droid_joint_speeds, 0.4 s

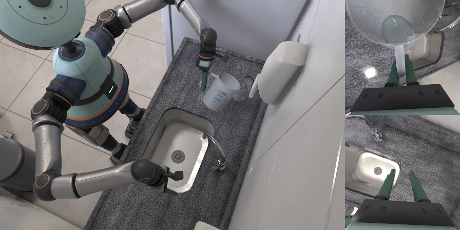R joints 111 50 -102 86 -84 75 21, 568 -273 340, 36 10 -93, 26 -97 -1, 40. L joints 103 52 -100 92 -65 65 40, 512 176 294, 15 -48 -87, 5 -87 49, 12. Torso joints 355. Camera 657 -397 1282, -20 36 -91, 92 40 -4

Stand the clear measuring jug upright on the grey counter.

[0.00, 0.00, 0.00, 0.00, 0.00, 0.00, 0.00, 0.50, 0.15, 0.72, -0.10, 0.85, -0.58, 0.12, -0.17, 1.00, 0.000]
